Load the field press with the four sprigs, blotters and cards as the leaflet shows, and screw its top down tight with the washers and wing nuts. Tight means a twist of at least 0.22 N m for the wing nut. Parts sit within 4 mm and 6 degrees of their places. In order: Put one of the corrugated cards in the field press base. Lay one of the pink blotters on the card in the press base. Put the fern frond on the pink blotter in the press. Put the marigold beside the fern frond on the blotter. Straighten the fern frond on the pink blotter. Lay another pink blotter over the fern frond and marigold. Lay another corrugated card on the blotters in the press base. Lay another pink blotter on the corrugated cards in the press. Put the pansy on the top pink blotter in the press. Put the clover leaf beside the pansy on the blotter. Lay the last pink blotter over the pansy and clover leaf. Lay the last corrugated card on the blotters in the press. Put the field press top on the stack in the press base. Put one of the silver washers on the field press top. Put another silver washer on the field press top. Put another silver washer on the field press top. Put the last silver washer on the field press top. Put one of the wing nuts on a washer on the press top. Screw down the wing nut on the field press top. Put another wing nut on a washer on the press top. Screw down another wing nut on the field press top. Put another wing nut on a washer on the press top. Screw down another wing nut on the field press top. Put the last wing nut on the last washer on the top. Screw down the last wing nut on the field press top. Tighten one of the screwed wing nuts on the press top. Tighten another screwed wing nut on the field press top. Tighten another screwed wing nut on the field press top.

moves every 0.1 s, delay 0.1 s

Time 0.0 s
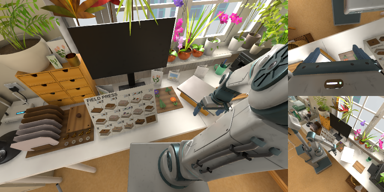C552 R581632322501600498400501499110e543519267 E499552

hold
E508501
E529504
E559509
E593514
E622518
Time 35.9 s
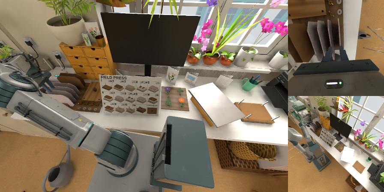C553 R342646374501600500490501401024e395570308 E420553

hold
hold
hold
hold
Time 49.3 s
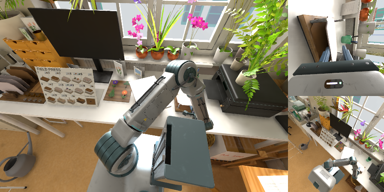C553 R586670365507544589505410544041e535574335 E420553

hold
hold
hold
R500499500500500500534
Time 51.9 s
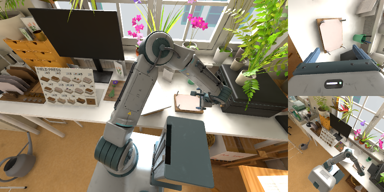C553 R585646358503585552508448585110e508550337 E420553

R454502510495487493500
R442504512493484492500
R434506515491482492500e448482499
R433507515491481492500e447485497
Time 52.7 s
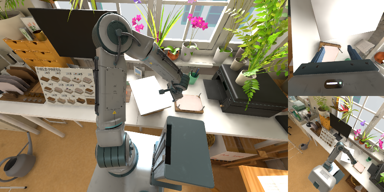C553 R541649367502593537462467586076e475538333 E420553

R433501514492481495500e454493483
R432500513493482495500e455496483
R433501514493482496500e457499484
R433502515493482497500e459503487
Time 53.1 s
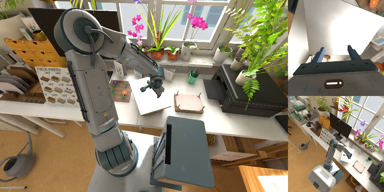C553 R513650373502596527438480576076e456535325 E420553

R433506515493482497500e459508491
R433510515493482497500e460512494
R434514516493483498500e463516498
R436518518494483498500e465520502
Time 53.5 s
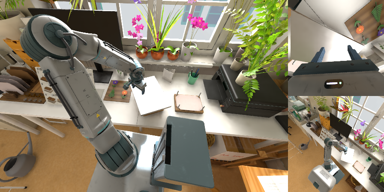C553 R485652378501599517420491559076e439537321 E420553

R436522518494483498500e467523505
R435526516494483499500e469525507
R438530516494483500500e471529511
R442534517494484500500
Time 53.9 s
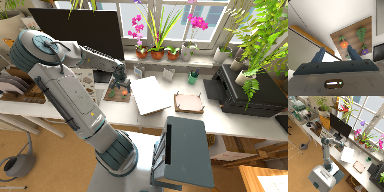C553 R459661385501600508408498539076e424547322 E420553

R445537518495485500500
R448536517496486501500
R461528513497489501500
R475519509498493501500
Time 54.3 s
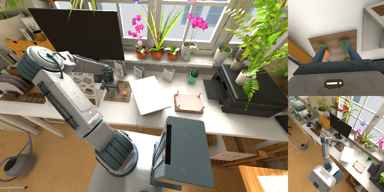C553 R433677393501600500401501515076e413564329 E420553

R489509505499496501500
hold
hold
hold
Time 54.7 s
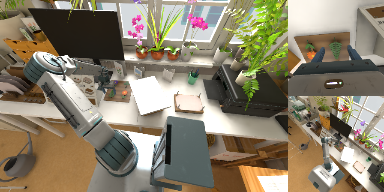C553 R429681394500600498401500510076e412566331 E420553

R500500500
hold
hold
R502509500
R503518500500501500500
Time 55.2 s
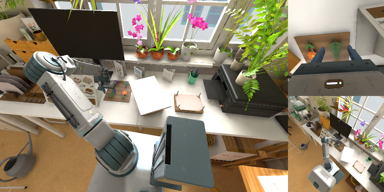C553 R429682395500600498401500510076e412567332 E420553

R503522501e496516508
R501519500e496514506
R500512500e498508504
Re500503502
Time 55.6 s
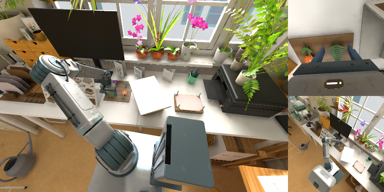C553 R430689394500600498401500511076e411572334 E420553

hold
R500499500500500500473
hold
R500500500
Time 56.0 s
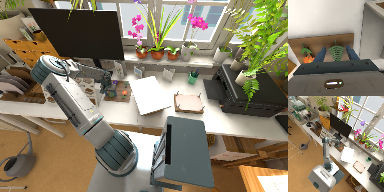C553 R430689395500600498401500511053e411572334 E420553

hold
hold
R500500500500500500493
R500500500500500500504
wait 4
R501486499
R505472499
R521461497
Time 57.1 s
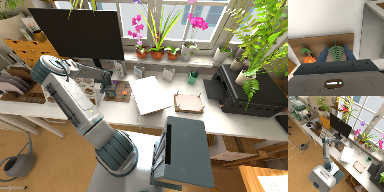C553 R430688394500600498401500511053e411571333 E420553

R537459495
R550461495
R556466494
R560472494e527479503
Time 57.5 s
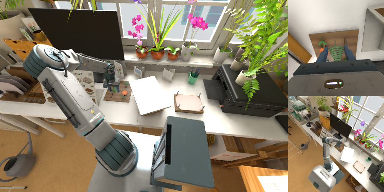C553 R443671393500600498401500511053e419558331 E420553

R563476494e527484505
R564481492
R565486491
R566491491500499499500
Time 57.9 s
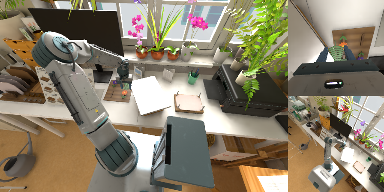C553 R469661390500600498401500511053e431550333 E420553

R567496491
R567498490e535501518
R568500490e536504519
R567501491e539506519
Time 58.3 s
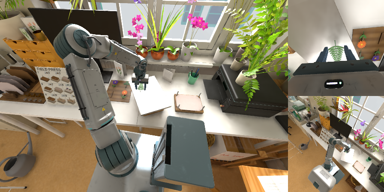C553 R496659386500600498401500510053e446548339 E420553

R568502491e543508518
R568504488e544510516
R568505486e546512514
R568507485e547514513
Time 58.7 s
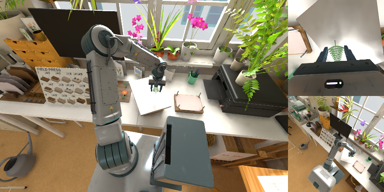C553 R525660382500600498401500510053e464551346 E420553

R567509486e548516512
R564512486e549519511
R563515486e549522508
R562516486e549525506
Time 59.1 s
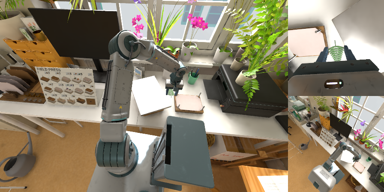C553 R552663377500600498401500510053e484558352 E420553

R558517488e547526503
R541518492e535522502
R522518495e521517502
R507512499
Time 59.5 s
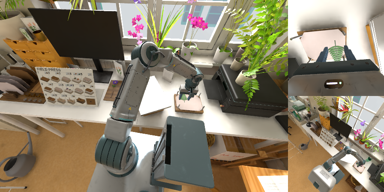C553 R575671372500600498401500510053e502568353 E420553

hold
hold
hold
hold
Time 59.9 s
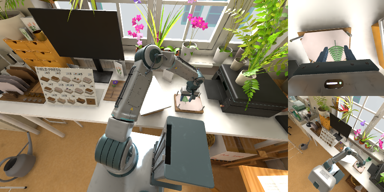C553 R577674371500600498401501510053e505571354 E420553

R500507499
R499515499500501500500
R499519500500502500500
R500517500
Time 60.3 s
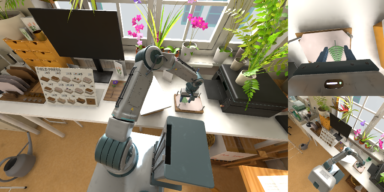C553 R577678371500600498401501511053e505572354 E420553

R500514500
R500511500
R500507500
hold
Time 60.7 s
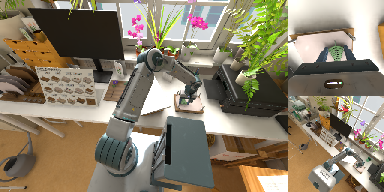C553 R577683371500600498401501512053e507575355 E420553

hold
hold
R499500500500500500515
hold
hold
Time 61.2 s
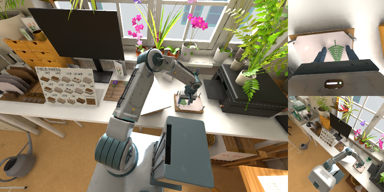C553 R577684371500600498401501512068e507576355 E420553

hold
R500492500
R501480500
R501471500
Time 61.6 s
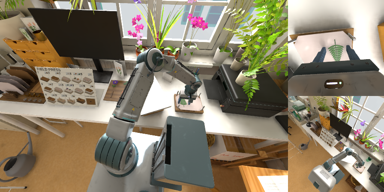C553 R577681371500600498401501512068e507575355 E420553

R501470499
R501478499
R500489500
R500497500
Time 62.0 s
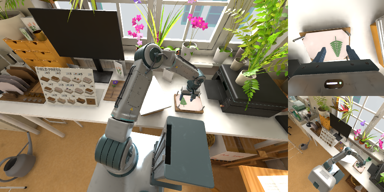C553 R577671371500600498401501512068e505569353 E420553

hold
hold
hold
R495489501500501500500e492496501
R487477503500502500504
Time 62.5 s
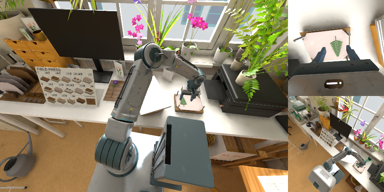C553 R577671371500600498401501512068e504568353 E420553

R468473507500505500500
R451476510500507500500
R441478515500508500500
R440478517500509500500e448480495
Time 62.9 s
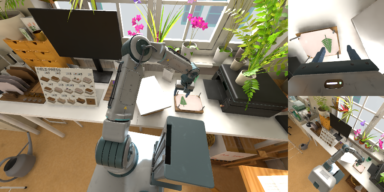C553 R562660374501600499402501520072e492561352 E420553

R439479517499509501500e448484493
R437480517499509501500e449485489
R437482516500509500500e451486486
R437485515500510500500e453488485
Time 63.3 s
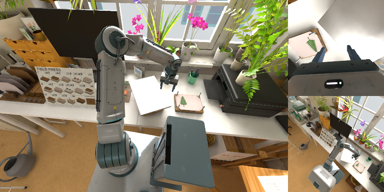C553 R537651382500600498405501532072e471552348 E420553

R436490514500510501500e455491485
R434494513500510501500e455495484
R432500514499509501500
R432506515499509500500
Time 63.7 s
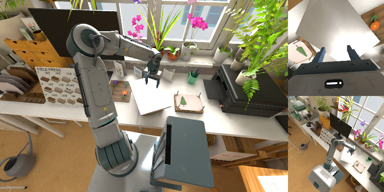C553 R509648387500600499411500546072e451549341 E420553

R435512515500510500500
R436515514500510500500e462512491
R436515513500510501500e462515492
R436517514500509501500e464517492
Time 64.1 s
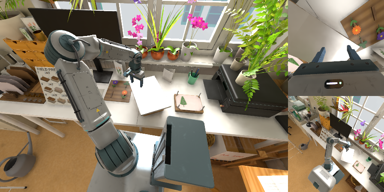C553 R482653394500600498418501558072e435552337 E420553

R440522515500509500500e468521495
R447530516500508500500e473526501
R465543517500506500500e483532513
R484551516501503501500e493535521
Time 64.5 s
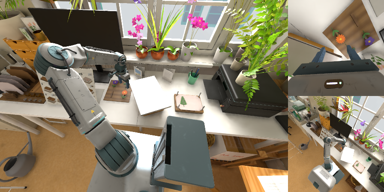C553 R458663400500600498426501567072e421561335 E420553

R498546511
R501533505
R501516501500500500500
R501506500
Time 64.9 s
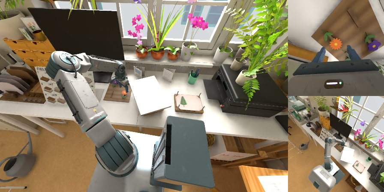C553 R456680404499600498427500569072e419572342 E420553

hold
hold
hold
R500508500503501497500
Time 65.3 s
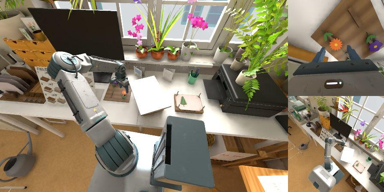C553 R456680404499600498427501569072e419573343 E420553

R500517499505503495500
R499521498504502496500
R501519499
R502512500501500500500
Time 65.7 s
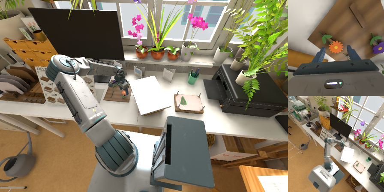C553 R456687403504600503429501570072e417576342 E420553

hold
hold
hold
R500500500500500500473
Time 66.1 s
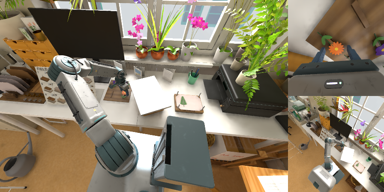C553 R457689403504600503429500571072e417578343 E420553

hold
hold
hold
hold
R500500500500500500493
R500500500500500500504
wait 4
R500485500
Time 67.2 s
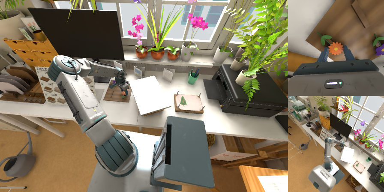C553 R457689403504600503429500571050e417578343 E420553

R499468499
R499448499e497473481
R502437499e499469478
R515434497e507465480
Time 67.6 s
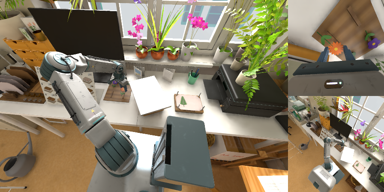C553 R457670403504600504429500571050e416567336 E420553

R531441492e516466486
R550460486e524472496
R563479482e530480506
R569492482e534487514
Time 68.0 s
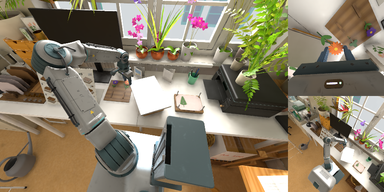C553 R471653399503600504429500570050e422557333 E420553

R569498485e536492518
R569502488e539497521
R571504490500499499500e542501523
R572505491e545505524
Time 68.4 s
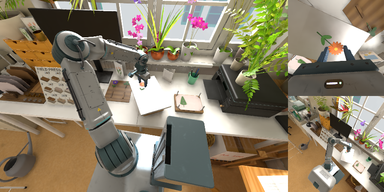C553 R500653393503600503429500570050e437553340 E420553

R571507491e547508523
R571508491e549511522
R571508490e551513520
R570508491e553515517
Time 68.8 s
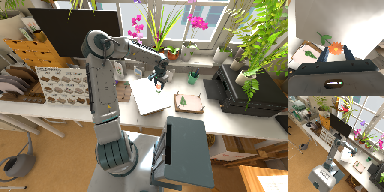C553 R530656390504600503428501570050e457557350 E420553

R570508491e554518514
R571509491e556520511
R571511490e558523508
R571514491e560527505
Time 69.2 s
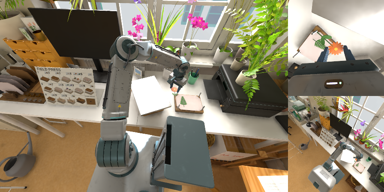C553 R559659386504600503428501570050e480564356 E420553

R571516493e560532502
R570518493501499500500e560534497
R564519493e557535493
R546520494
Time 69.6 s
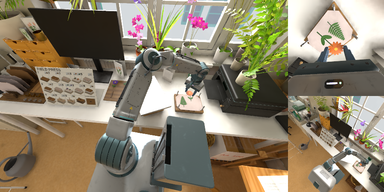C553 R588666382503600503428500569050e505577357 E420553

R525520496
R509513499
hold
R500500501
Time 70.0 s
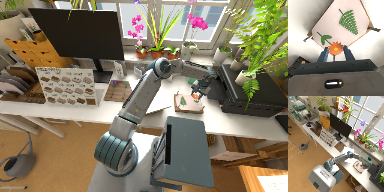C553 R598673381503600504428500569049e517586355 E420553

hold
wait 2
R500509501
R501517501
R502521500
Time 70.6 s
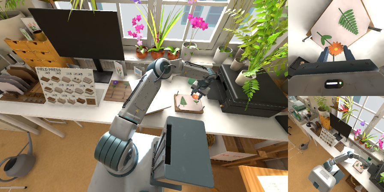C553 R598676381503600504428500569049e518587355 E420553

R502518499
R500516499
R500513500
R499508500
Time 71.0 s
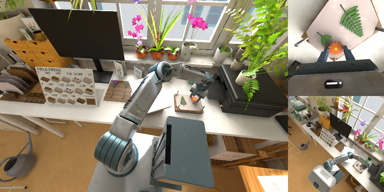C553 R599683381503600504428500569049e519591355 E420553

hold
hold
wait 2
R501500500
R502500500
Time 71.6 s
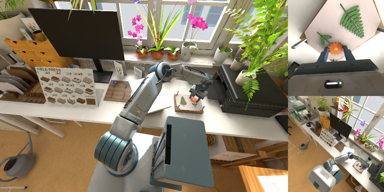C553 R599684381503600504428500569049e520592355 E420553

hold
R501500500500499500500
hold
hold
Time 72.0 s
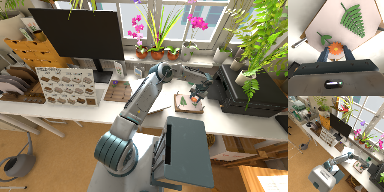C553 R599684381503600504428500569049e520593355 E420553

R500500500500500500515
hold
hold
hold
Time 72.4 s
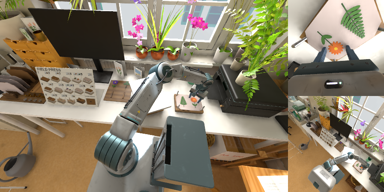C553 R599684381503600504427500569064e520593355 E420553

R500497500
R500487499
R500475499
R500470500
R500472501e494488499
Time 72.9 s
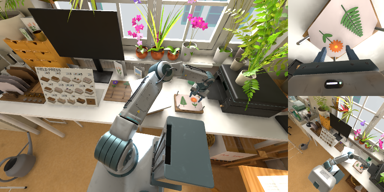C553 R599679381503600504427500569064e520590354 E420553

R500483501
hold
hold
hold
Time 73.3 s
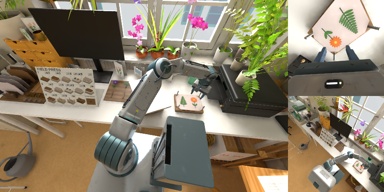C553 R599671382503600504427500569064e518586354 E420553

hold
R500509498500501500500
R500518497
R500525497500502500500
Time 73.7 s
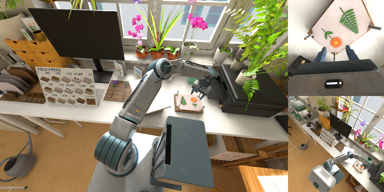C553 R599674381503600503428500569064e518587354 E420553

R500525498
R500521498
R500514499
R500507500
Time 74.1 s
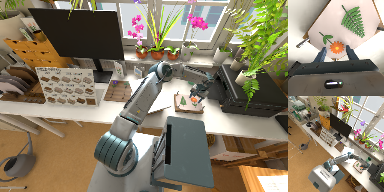C553 R600683380503600503429500570064e520592355 E420553

hold
hold
R499500500500500500481
hold
hold
